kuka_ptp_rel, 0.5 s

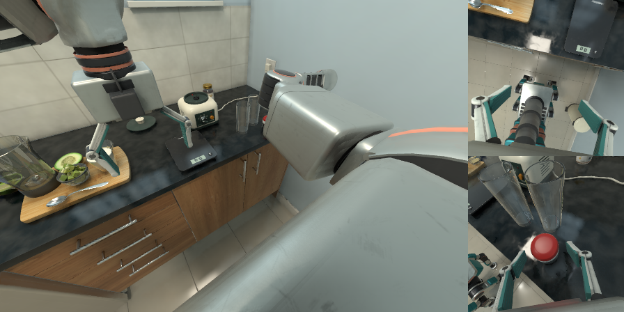R joints 91 10 100 74 68 135 2, 589 -592 49, 46 46 -76, 71 -71 0, 92. L joints 111 6 -82 95 -110 121 -130, 417 -35 233, 0 0 -100, 0 -100 0, 144. Torso joints 294. Camera 115 -45 483, 59 -39 -71, -55 -83 0

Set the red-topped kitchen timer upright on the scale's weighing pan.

R: PTP_REL {A1 -1.13, A2 -0.73, A3 -0.02, A4 -0.14, A5 1.90, A6 -0.80, A7 1.06}
